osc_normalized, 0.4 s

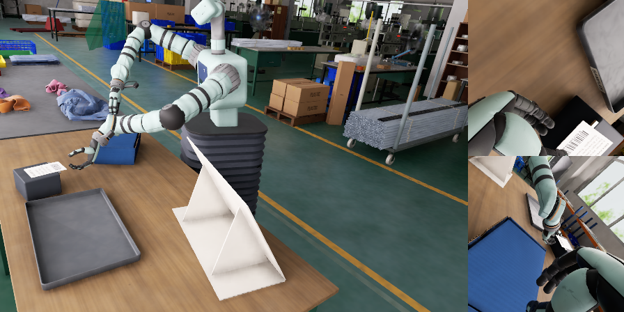R 490 -48 956, 6 16 -99, 34 93 17, 20, tips 13 23 104, 18 55 105, 4 56 105. L 643 310 884, 88 48 -3, 3 0 100, 30, tips 13 -17 105, 18 -59 106, 3 -60 105. Base. Camera 479 1553 1462, -32 -86 -40, -95 30 10

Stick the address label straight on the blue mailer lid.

[0.000, 0.000, 0.000, 0.000, 0.000, 0.000, 0.49, 0.000, 0.000, 0.000, 0.000, 0.000, 0.000, 0.000, 0.000, 0.000, 0.129, 0.062, -0.055, 0.013, -0.037, -0.011, 0.38, 0.000, -0.008, -0.001, 0.000, -0.001, -0.007, 0.000, 0.004, 0.000, 0.000, 0.000, 0.000]
